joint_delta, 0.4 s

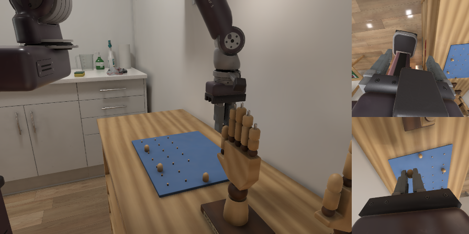R joints 93 44 28 78 0 29 -108, 35 -624 170, 0 0 -100, -24 97 0, 16. L joints -39 17 36 94 0 33 39, 347 -48 276, 0 0 -100, 0 -100 0, 94. Torso joints 845. Base. Camera -555 -450 394, 95 -7 -31, -8 -100 0

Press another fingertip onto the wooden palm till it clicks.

R589454449489498609413484 L500500500500500499500500 B500500500
